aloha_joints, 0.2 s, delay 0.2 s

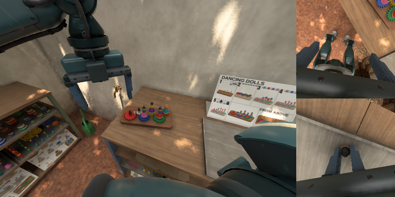R joints 79 125 -127 66 119 -53 29, -51 -728 22, 0 0 -100, -99 17 0, 20. L joints 110 12 -75 97 -67 106 -89, 352 -14 377, 0 0 -100, 0 -100 0, 110. Torso joints 471. Base. Camera 109 -33 551, 72 -30 -62, -39 -92 0
[1.920, 0.203, -1.307, 1.686, -1.178, 1.846, -1.558, 1.00, 1.378, 2.178, -2.214, 1.153, 2.085, -0.920, 0.499, 0.19, 0.471, 0.000, 0.000, 0.000]

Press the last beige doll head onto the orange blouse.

[1.919, 0.204, -1.307, 1.686, -1.178, 1.846, -1.558, 1.00, 1.364, 2.185, -2.193, 1.158, 2.084, -0.931, 0.491, 0.00, 0.471, 0.000, 0.000, 0.000]
